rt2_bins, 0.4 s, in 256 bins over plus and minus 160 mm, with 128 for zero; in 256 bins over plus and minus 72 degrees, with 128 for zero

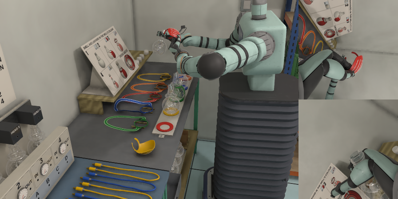R 556 -393 1099, 66 69 29, 74 -67 -7, 23, tips 13 -9 104, 16 28 63, 5 25 65. L 385 47 1205, -15 -77 62, -71 52 48, 0, tips 11 -36 104, 18 -43 105, 5 -45 104. Base. Camera 261 1410 1596, 18 -87 -47, -98 -18 -5

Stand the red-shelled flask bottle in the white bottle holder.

0 118 196 160 136 113 154 179 128 128 128 128 128 128 128 128 128 128 128 128 128 128 128 255 128 128 128 128 128 128 128 128 128 128 128 128
